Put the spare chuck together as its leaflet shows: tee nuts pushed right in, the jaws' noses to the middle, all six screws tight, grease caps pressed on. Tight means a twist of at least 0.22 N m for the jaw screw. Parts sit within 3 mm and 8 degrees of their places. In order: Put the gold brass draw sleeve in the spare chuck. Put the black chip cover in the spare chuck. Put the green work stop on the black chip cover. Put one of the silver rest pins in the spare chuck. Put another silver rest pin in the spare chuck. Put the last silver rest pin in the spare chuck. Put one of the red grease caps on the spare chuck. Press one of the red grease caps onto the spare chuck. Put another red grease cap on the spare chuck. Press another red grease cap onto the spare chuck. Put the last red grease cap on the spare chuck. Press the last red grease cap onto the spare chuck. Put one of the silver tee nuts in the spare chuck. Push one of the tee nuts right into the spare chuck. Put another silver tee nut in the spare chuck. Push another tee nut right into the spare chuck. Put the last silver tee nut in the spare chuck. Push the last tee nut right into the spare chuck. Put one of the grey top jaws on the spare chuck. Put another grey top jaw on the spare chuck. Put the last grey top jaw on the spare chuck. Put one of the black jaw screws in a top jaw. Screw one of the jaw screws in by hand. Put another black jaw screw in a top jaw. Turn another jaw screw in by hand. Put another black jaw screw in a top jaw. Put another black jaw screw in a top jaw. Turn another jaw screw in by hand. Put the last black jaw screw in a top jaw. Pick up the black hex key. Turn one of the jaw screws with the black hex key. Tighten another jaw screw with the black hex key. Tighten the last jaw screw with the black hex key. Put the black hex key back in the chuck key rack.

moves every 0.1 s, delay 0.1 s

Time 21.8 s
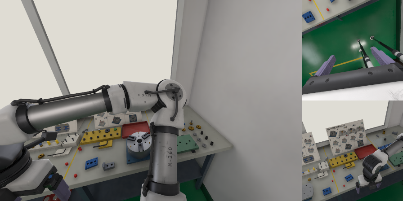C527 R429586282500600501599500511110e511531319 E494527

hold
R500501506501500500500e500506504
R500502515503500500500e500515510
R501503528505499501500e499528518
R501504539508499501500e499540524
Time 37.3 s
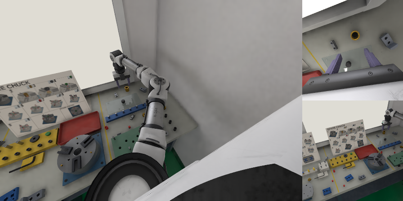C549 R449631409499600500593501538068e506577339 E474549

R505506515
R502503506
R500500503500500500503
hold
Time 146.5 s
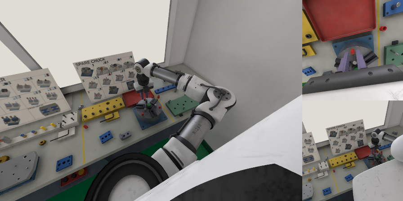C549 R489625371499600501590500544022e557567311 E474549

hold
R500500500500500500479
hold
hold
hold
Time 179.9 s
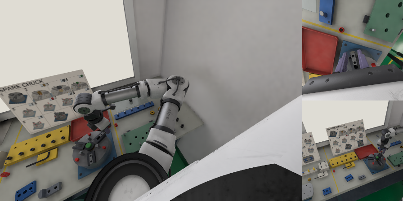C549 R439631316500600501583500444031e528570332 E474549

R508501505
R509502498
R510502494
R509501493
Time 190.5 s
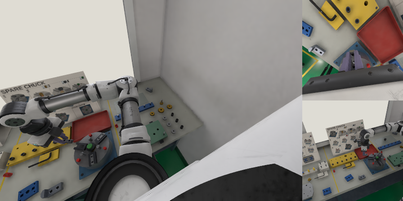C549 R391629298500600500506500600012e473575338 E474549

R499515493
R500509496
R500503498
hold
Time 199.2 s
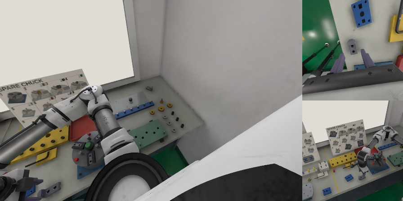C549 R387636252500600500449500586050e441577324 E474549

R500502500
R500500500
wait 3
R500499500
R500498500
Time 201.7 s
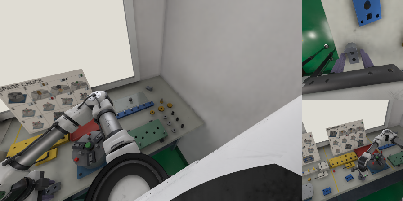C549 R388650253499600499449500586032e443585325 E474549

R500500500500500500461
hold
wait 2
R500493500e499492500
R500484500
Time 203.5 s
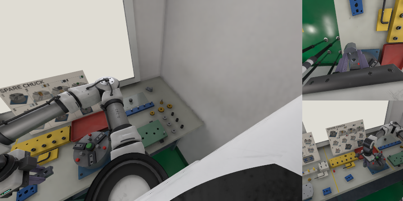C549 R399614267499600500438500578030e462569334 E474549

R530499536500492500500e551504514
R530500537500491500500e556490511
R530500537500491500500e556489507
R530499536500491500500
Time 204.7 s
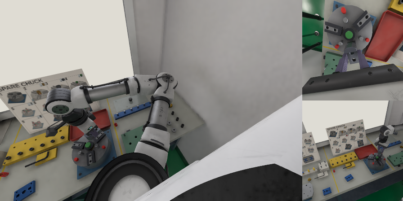C549 R431618304500600499417500555030e515571336 E474549

R501515500
R500508500
hold
hold
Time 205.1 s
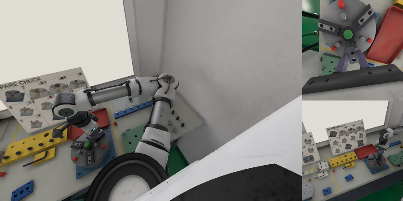C549 R431622305500600500417500555030e516571336 E474549

hold
R500501501
R500503501
R500504501
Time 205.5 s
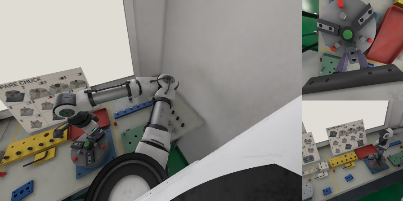C549 R431623305500600500417500555030e516572336 E474549

R500504500
R500503500
R500503499
hold
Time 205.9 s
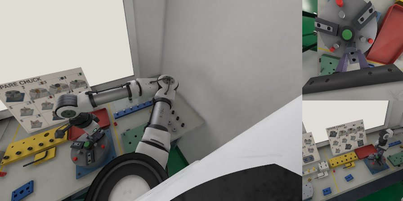C549 R431625305500600500417500555030e516573336 E474549

hold
R500500500
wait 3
R500501501
R500502501
R500503501
hold
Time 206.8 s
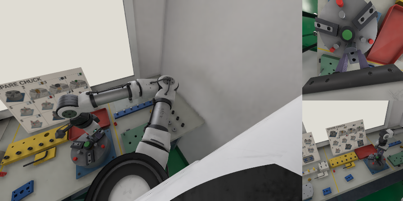C549 R431625305500600499417500555030e516573336 E474549

hold
R500501501
R500500501
hold
hold
R501500501500500500500
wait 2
R500499500
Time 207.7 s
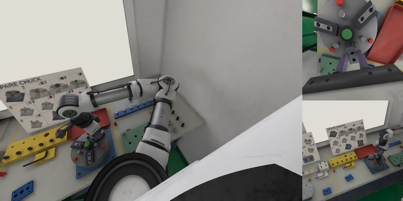C549 R431625305500600499417500555030e517573336 E474549

hold
hold
R500500500
R500501500500500500515
R500501500500500500514
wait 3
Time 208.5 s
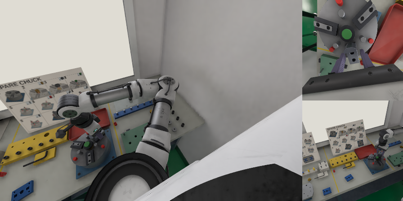C549 R431625305500600499417500555044e517573336 E474549

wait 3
R500499500
R500495500500500500505
R500490500
R500484500
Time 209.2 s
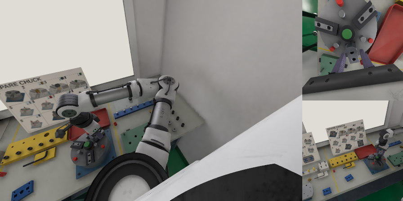C549 R431623305500600499417500555049e516572336 E474549

R500481499500500500497
R500486499
hold
hold
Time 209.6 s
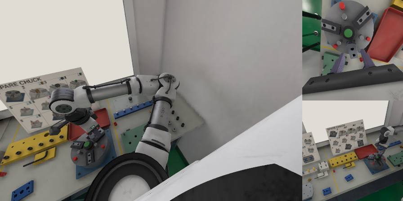C549 R431617305500600499417500555046e516570336 E474549

hold
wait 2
R501493503500502500500
R503487506500505500504e505490498
R507482512500507500500
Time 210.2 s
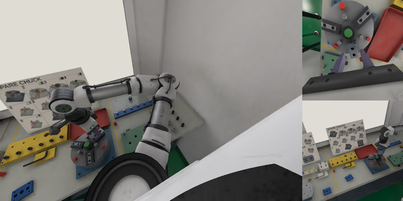C549 R432616306500600499418500557046e517568336 E474549

R510481518500510500500
R513487524500513500500
R515495529500514500500
R518501533500515500500
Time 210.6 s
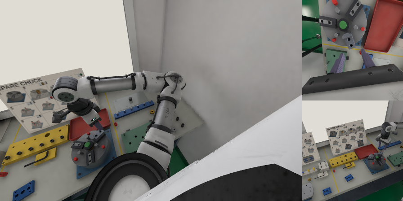C549 R436611314500600499428500569050e525567333 E474549

R519503535500516500500e525501489
R519502535500516500500
R519502535500515500500
R520502535500515499500
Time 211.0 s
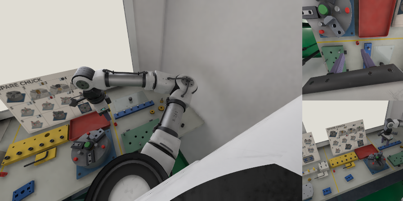C549 R444611329499600499445500584050e535569328 E474549

R520502536501516499500
R519502536501516500500e514499491
R519502535500515500500
R519502535500515500500
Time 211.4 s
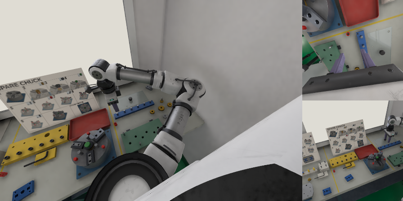C549 R452611344499600499466501594050e540568325 E474549

R519502535501516500500
R520504535501516500500
R519503535500515500500e505498497
R519503536500515500500
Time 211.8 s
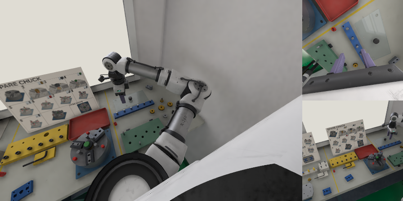C549 R461612359499600499488501599050e543568323 E474549

R520503536501516500500
R520504535501516500500
R520502535501516499500
R519502534500515499500e496497502
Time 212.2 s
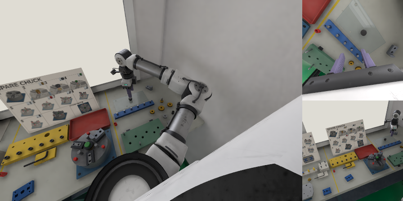C549 R469614374499600500511500599050e543570323 E474549

R518502535500515500500
R518502536501515500500
R519502535501516500500
R520503535501516500500e491498506
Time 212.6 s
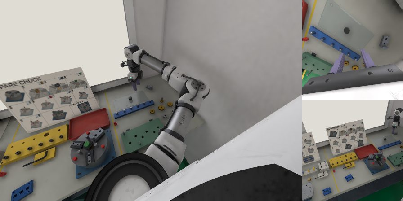C549 R477614389499600500533500595050e540569325 E474549

R519503535500516500500
R518504534500515500500
R517508532501514500500
R516512529501511499500
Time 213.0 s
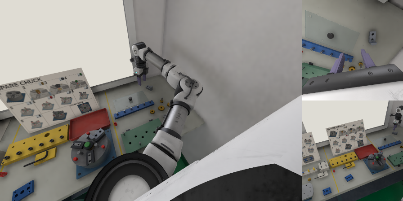C549 R485617403499600499553501585050e534570329 E474549

R514516526501506499500
R512520523
R510523521
R510526520500500500500
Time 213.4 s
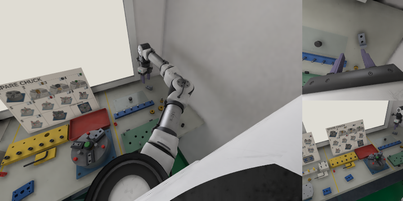C549 R491624414500600500560500580050e528574332 E474549

R510526519
R507519514
R504511509
R502504504
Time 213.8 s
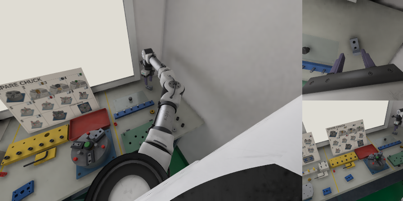C549 R495633421499600499560501580050e522578334 E474549

hold
hold
R501508501501500500496e503500499
R503516501
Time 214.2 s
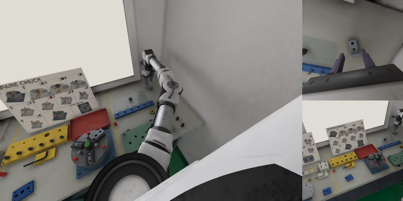C549 R495634421499600500560500580050e522578335 E474549

R503521501
R501521500
R500521500
R500518500
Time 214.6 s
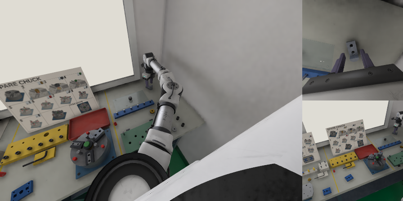C549 R496642421499600500560500580046e522581334 E474549

R500513501
R499509500
R499505500
hold
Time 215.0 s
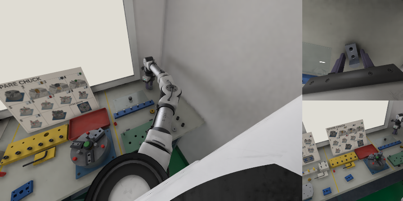C549 R496647422499600501560500580046e521583334 E474549

hold
R500500500500499500460
R500500500500499500460
R500500500500500500460
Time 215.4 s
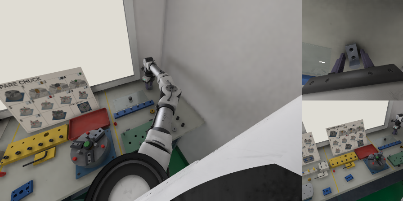C549 R496647422499600501559500581036e521583334 E474549

R500499500500501500464
hold
hold
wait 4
R501492500
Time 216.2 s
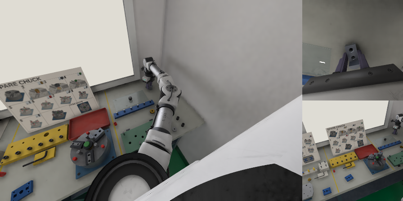C549 R496647422499600501560500580030e521583334 E474549

R501484500
R500474500
R499467499e502482500
R498464497
